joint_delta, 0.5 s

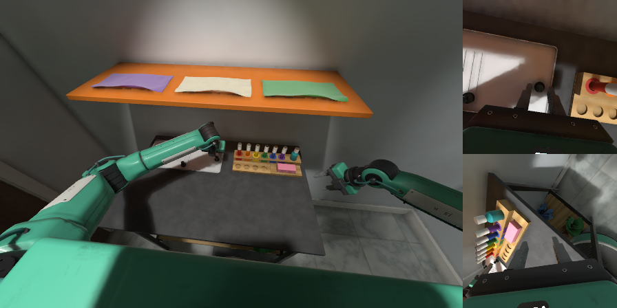R joints 42 76 -63 118 -106 48 85, 513 -342 95, 35 35 -87, -62 -61 -50, 50. L joints 54 31 -67 94 -137 83 56, 656 141 60, 34 0 -94, -1 -100 -1, 33. Torso joints 661. Base. Head 6 49. Camera 133 7 669, 65 7 -75, 10 -100 0

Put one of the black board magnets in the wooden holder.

L491494496484491485502498 B500500500
